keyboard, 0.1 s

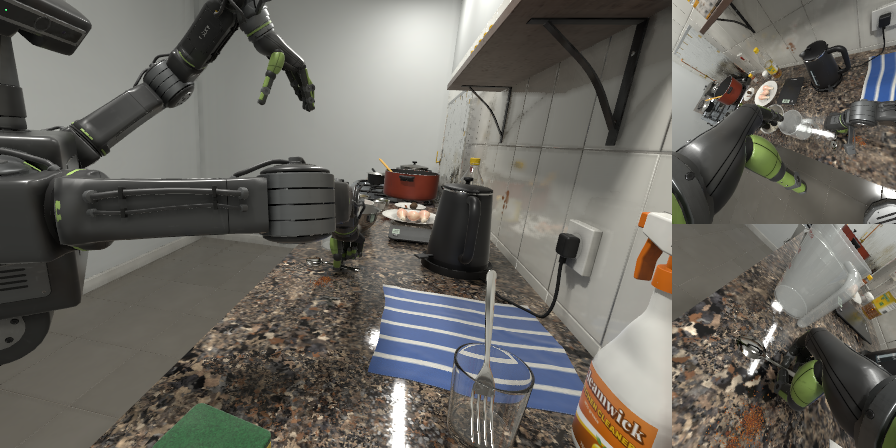R 28 324 775, 0 100 0, 21 0 98, 0, tips 18 36 106, 19 52 107, 7 43 68, -10 41 60, -21 40 54. L -113 -67 777, 0 100 0, -83 0 -55, 96, tips 15 12 123, 21 -106 124, 4 -106 125, -13 -107 122, -28 -104 102. Camera 321, 2 26 97, 100 -6 0

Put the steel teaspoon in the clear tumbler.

R> middle 0 0 -1 ring 0 1 -1
